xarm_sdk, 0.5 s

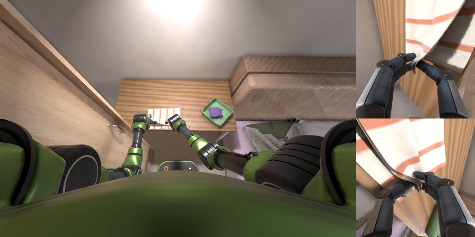R 503 2 803, 63 -15 -76, 74 -18 64, 0, tips 0 -6 141, 12 7 144, -12 6 144. L 511 235 857, 71 0 -71, -71 1 -71, 0, tips 0 5 141, 12 -7 144, -12 -7 144. Base. Head 0 66. Camera 92 1 1789, 41 0 -91, 0 -100 0
right.set_servo_cartesian([503.0, 2.4, 803.2, 139.9, -0.2, 76.5])
right.set_gripper_position(0)
right.move_thumb(0.0, -5.7, 141.4)
right.move_index(11.5, 6.8, 144.1)
right.move_middle(-11.5, 6.4, 144.1)
left.set_servo_cartesian([510.8, 235.2, 857.1, -135.0, 0.4, -90.4])
left.set_gripper_position(0)
left.move_thumb(0.0, 4.9, 141.2)
left.move_index(11.5, -7.3, 144.2)
left.move_middle(-11.5, -7.2, 144.2)
base.move(0.0, 0.0, 0.0)
head.move(0.0, 66.0)

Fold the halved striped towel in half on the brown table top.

right.set_servo_cartesian([502.3, -3.2, 804.4, 140.0, -0.2, 85.2])
right.move_thumb(0.0, 9.2, 133.3)
right.move_index(11.5, -4.7, 138.5)
right.move_middle(-11.5, -6.5, 138.1)
left.set_servo_cartesian([510.2, 231.6, 852.9, -135.0, 0.4, -90.4])
left.move_thumb(0.0, -9.7, 133.3)
left.move_index(11.5, 5.4, 138.2)
left.move_middle(-11.5, 5.5, 138.1)
base.move(-0.2, 0.0, 0.0)
head.move(0.1, 65.9)
